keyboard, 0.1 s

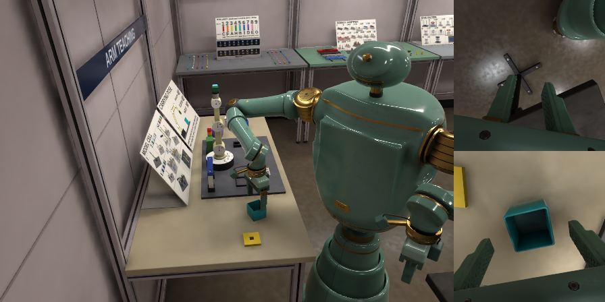R 76 800 1017, 0 100 -1, -41 1 91, 94. L 410 677 560, 1 100 0, 63 -1 78, 33. Base. Camera 1727, -2 50 87, 100 5 0

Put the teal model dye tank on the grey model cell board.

R> d1 f4
